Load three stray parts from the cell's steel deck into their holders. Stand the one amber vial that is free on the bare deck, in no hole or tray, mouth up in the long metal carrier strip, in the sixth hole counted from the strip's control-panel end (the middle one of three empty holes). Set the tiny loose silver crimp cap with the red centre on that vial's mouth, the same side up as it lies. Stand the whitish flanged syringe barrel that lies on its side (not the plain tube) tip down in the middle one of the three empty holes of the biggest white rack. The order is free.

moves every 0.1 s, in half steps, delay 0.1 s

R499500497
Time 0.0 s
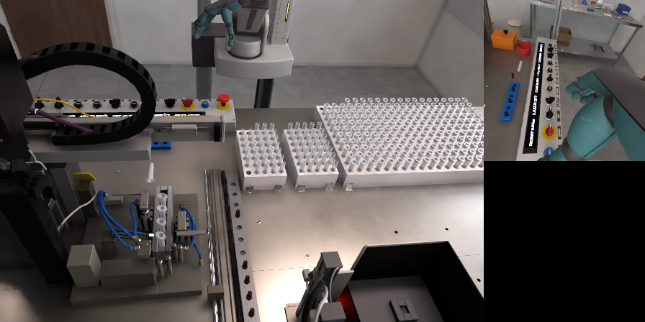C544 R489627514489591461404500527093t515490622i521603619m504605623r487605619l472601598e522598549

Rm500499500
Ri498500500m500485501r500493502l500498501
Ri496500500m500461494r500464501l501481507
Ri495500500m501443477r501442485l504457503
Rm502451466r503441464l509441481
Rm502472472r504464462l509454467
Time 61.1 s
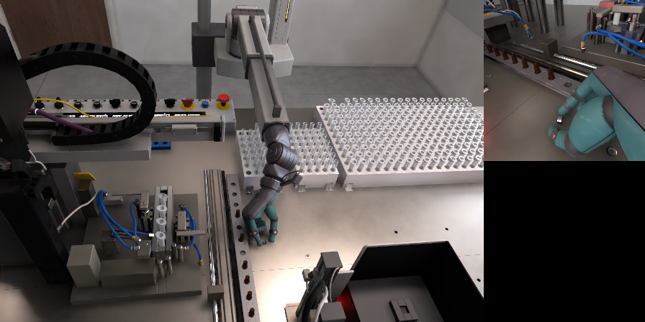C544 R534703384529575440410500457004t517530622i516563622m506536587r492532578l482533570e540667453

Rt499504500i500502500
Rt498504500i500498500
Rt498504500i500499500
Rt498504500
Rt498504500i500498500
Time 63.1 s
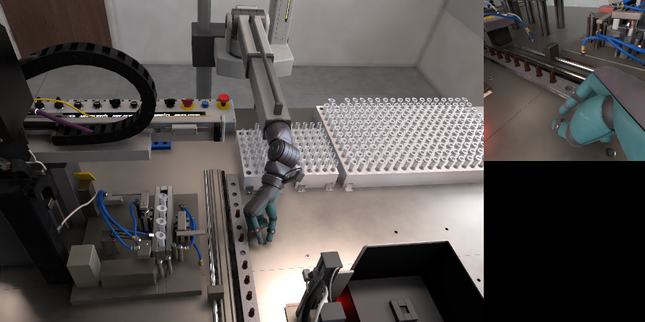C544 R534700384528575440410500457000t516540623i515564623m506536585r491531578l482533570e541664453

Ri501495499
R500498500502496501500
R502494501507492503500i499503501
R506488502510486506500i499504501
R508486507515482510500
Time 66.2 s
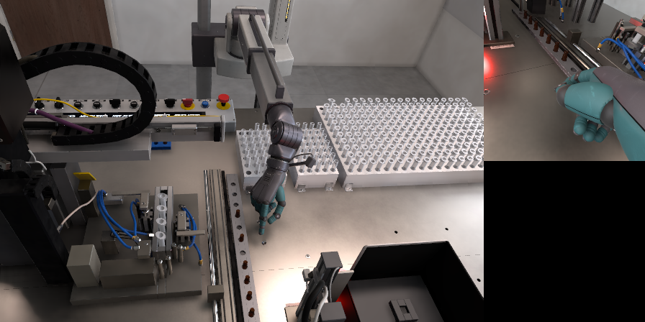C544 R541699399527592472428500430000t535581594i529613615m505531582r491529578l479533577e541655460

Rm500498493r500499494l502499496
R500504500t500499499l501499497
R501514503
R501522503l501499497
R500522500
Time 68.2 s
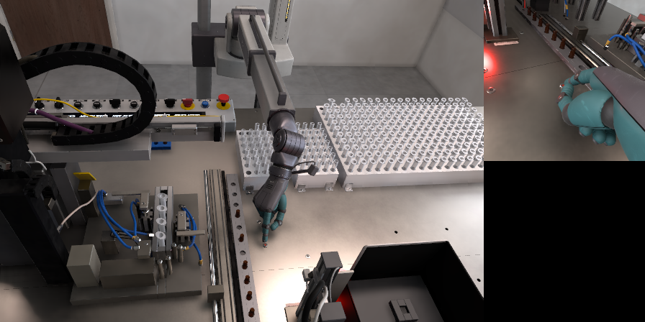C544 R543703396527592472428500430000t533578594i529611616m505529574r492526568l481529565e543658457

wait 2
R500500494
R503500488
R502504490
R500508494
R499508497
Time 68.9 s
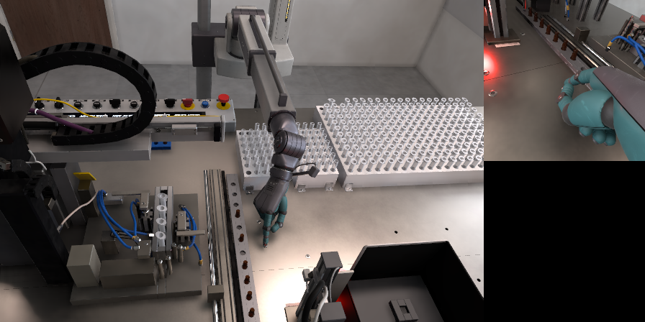C544 R543703394527592472428500430000t533578594i529611616m505529574r492526568l481529565e544659455

R500508500
R501504503
R500502504
R500500506
R501500509
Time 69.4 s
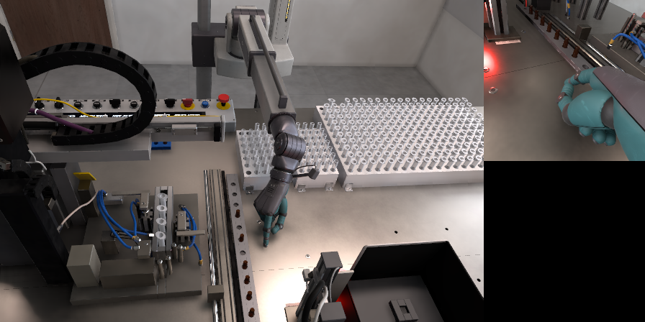C544 R544704394527592472428500430000t533578594i529611616m505529574r492526568l481529565e544660455

hold
hold
hold
R499500504502500501500
R500500506504500501500
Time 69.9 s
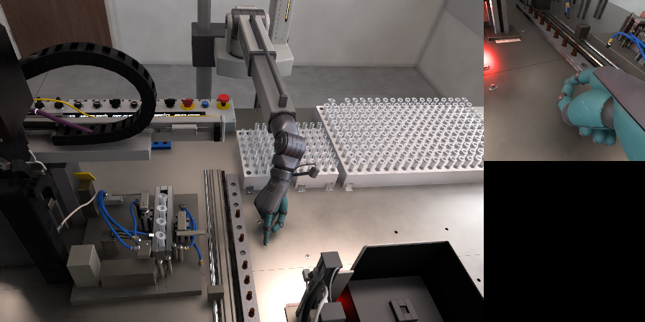C544 R544705396527592472428500430000t533578594i529611616m505529574r492526568l481529565e544660456

R503500510504500501500
R502500512503500503500
R503498514505500504500
R504498517505500504500
R504498517505500504500
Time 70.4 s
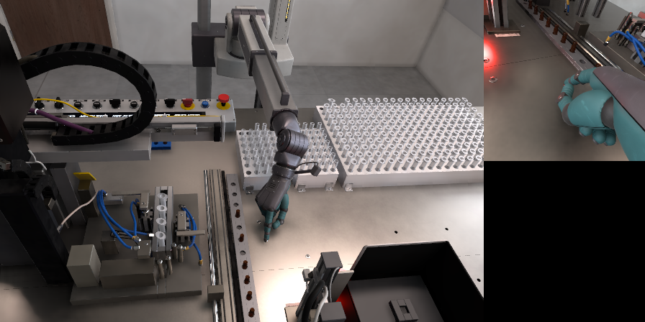C544 R544704399524594475428500430000t533578594i529611615m505529574r492526568l481529565e546659458

R502498516505500504500
R502498516505500504500
R501500518505500504500i500499500
R501500518505500504500
R502498516505500504500
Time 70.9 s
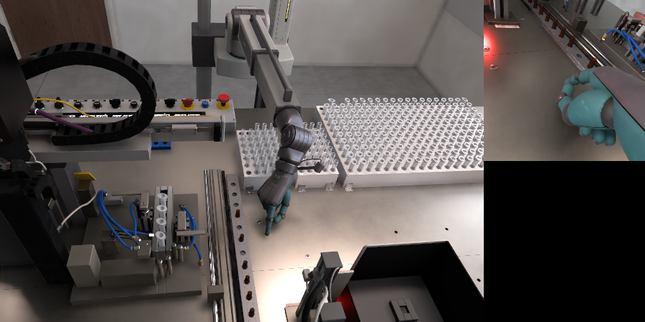C544 R545704404521595478428500430000t533578594i529611615m505529574r492526568l481529565e548658461

R501498513505500504500
R503500510
R501500507504500501500
R500500506
R500496504
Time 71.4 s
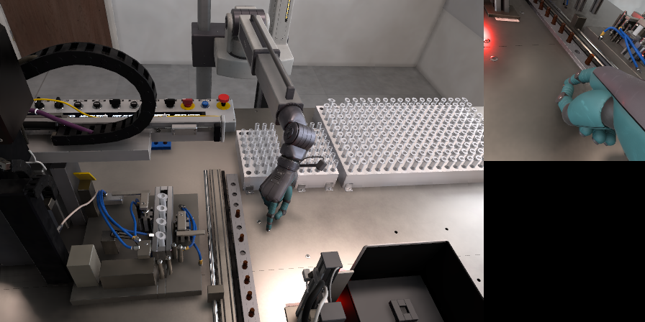C544 R546704407518597482428500430000t533578594i529610615m505529574r492526568l481529565e550657463

R499490502
R498484499
R498480499
R498486499
hold
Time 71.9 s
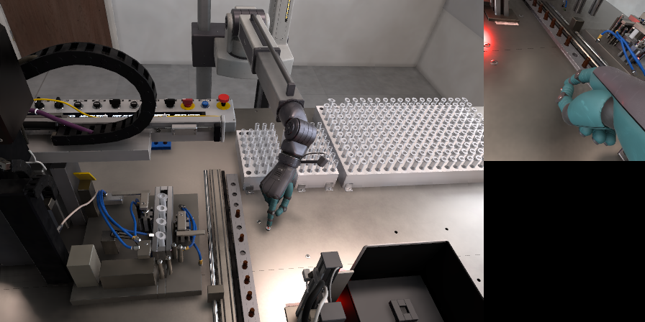C544 R546700408518597482428501430000t533578594i529610615m505529574r492526568l481529565e550654463

hold
R496494499496504499500
R493486495493508495500
R490480487488514491500
R485478479486518488500
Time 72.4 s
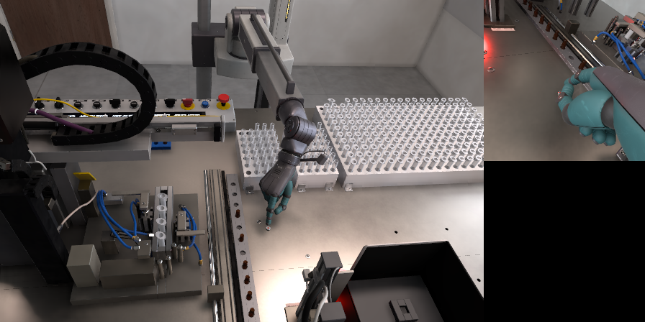C544 R545698407519596478425500433000t533578594i529610615m505529574r492526568l481529565e549653463

R475482466486518488500
R469486460487516488500
R473492461490512492500
R479496472493506495500
R487500484
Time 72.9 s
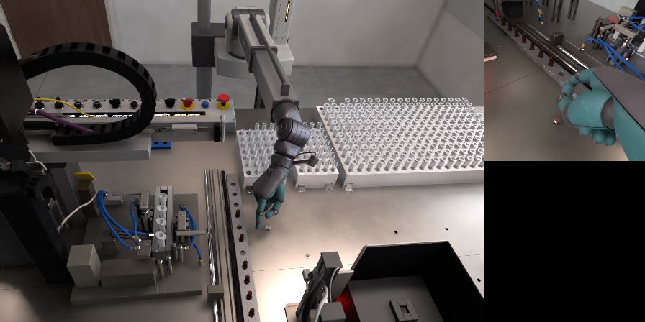C544 R539694397524590465417501444000t533578594i529610615m505529574r492526568l481529565e545652459

R495500496
hold
hold
hold
Rt500493508i498499501
Rt497477520i493497502m501502504r500500502
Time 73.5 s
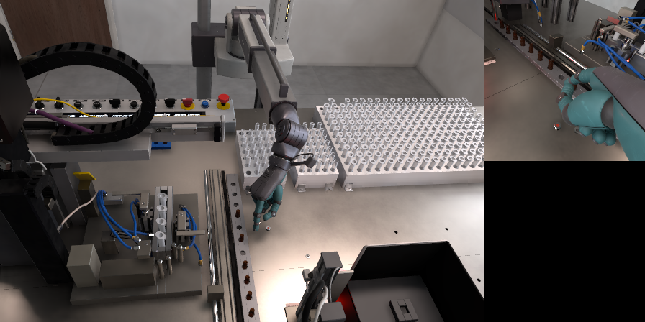C544 R538694396525590464417500445000t533578594i529610615m505529574r492526568l481529565e544652457

Rt490441529i492495503m501503507r500501503l501501502
R498500499500502500500t486428520i491494502m501506510r500503506
Rt488441507i493496501m500504507l501503505
Rt491466498m500504505
Rt495484497r500501502
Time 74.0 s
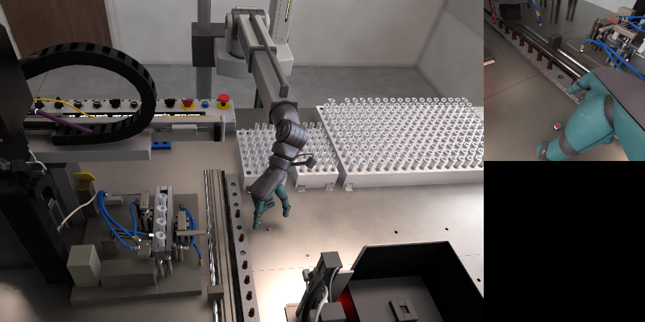C544 R538694396524590464416500445053t519501624i517604618m506534585r492529574l481531568e544652457

Rr499501502
Rt499500500i500498501r499502503l501501501
R498500499t499505500i499495502
R499504497t499509500i499493502
R497508497t500510500i500491503
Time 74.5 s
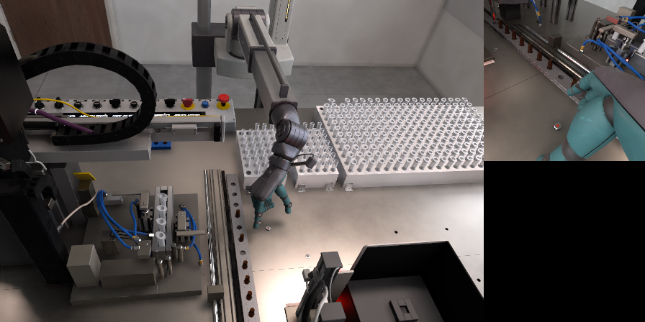C544 R538695396524590464416500445058t515495622i515600620m506536586r491531578l481532570e544652457

R497510497t500509498i500491501
R497510497t500511490i500491495
R499510497t500510487i500491490
R499512497t501509488i501491486
R499512497t501509492i501490488
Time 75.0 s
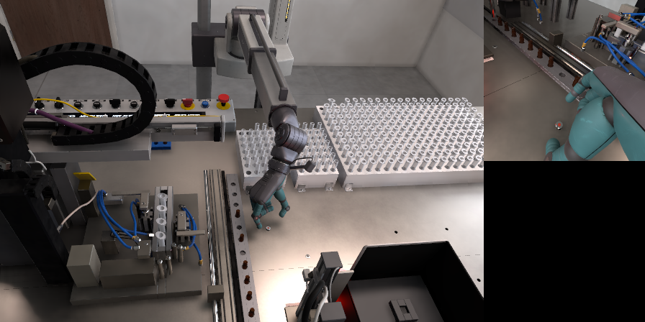C544 R538697396524590464416500445033t515512611i515585614m506536586r491532578l481532570e544654456

R497512497t501509495i501490494
R497512497t501510497i501490498
R499514497t501510498i501494499
R498514499t501503499i501494499
R497514497t500501499i501495499
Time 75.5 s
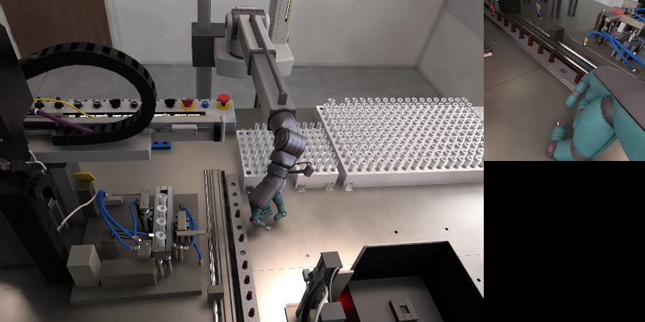C544 R538701395524590464416500445012t517526604i517571605m506536586r491532578l481532570e543658456

R497516497i500496500
R497516497t500502500
R499516497t500500499i500499500
R499514497t500504499i501494498m500499498r500499497l501500498
R498514499t500502500i500499500m500500501r500499500l501500500
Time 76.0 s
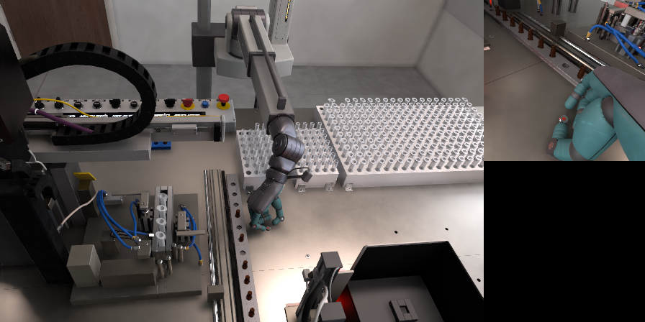C544 R537705394524590464416500445009t517527603i518566605m506536586r491532578l481532570e543661455

R498510499t500503500i500498499m500500499r500500499l501500500
R500508500t500500501i499503501m500501501r500500501l501500501
R500504500
Ri499503502
Rt500498501
Ri499504502
Rt500501501i500500501
Rt500504500i501496500
Rt500505500
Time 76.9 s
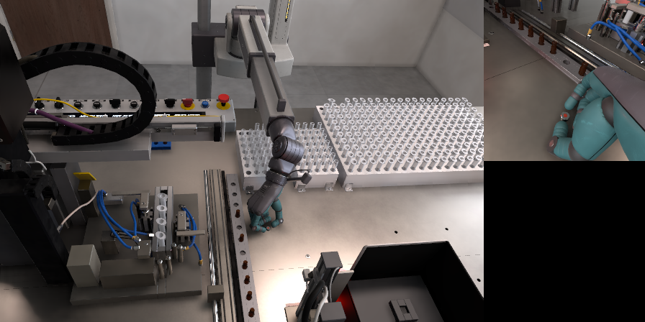C544 R537707394524590463416500445006t518530604i518565604m506536586r491531578l482532570e543663455

Ri500496500
Rt499503500i500496499
Ri500495499
Rt500502500
Rt499499500i500499500
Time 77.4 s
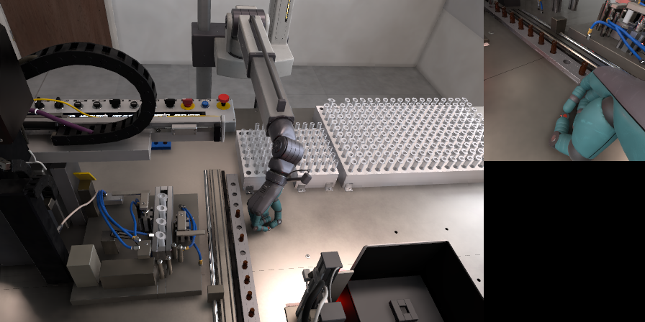C544 R537707394524590464416500445000t518535604i519558604m506536586r491531578l482532570e543663455

Rt500501499i501498498m500499498r500500497l501500499
Rt500502499i501497498m500498496r500499496l502499496
R498494499t500504499i501496498m500498496r500499496
R498486499m500498496r500499496l502499496
R498480499m500498496r500499496l501499496
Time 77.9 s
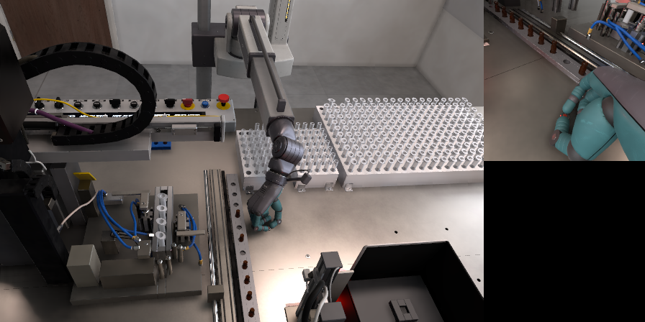C544 R537707394524590464416500445000t518536603i520556603m506535583r491530575l483531567e543663455

R496478499i500498500m500499496r500499496l501500497
R496474499i500498499r500499496
R497472497m500500498r500500497l500501500
R495470496
R495472496
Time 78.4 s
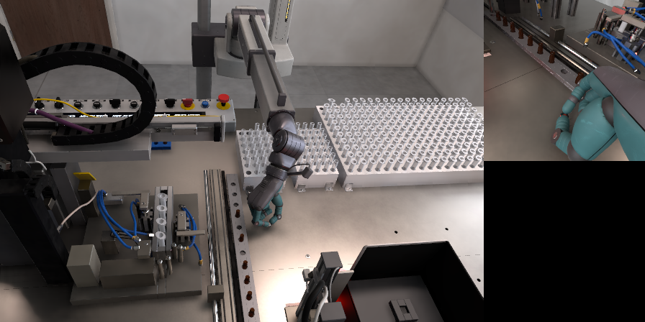C544 R537700394524590464416500445000t518537604i519557604m507533578r492529571l483531562e543657455

R497484497
hold
hold
hold
R494496498496496500500
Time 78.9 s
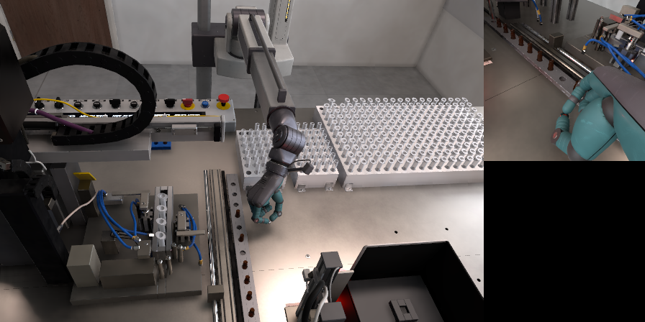C544 R536697393524590464416500445000t518537604i519557604m507533578r492529570l483531562e542654454

R491492496492494499500
R483488493490492498500
R477488488487488499500
R466488482485488500500
R458488477486488499500
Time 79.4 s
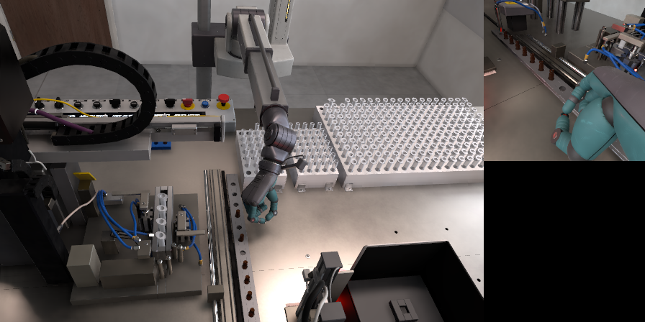C544 R533695391527587459420496440000t518537604i519557604m507533578r492529570l483531562e537655456

R457494474490490498500
R455500473494494500500
R462504476496498500500
R467506480
R477508487498500499500
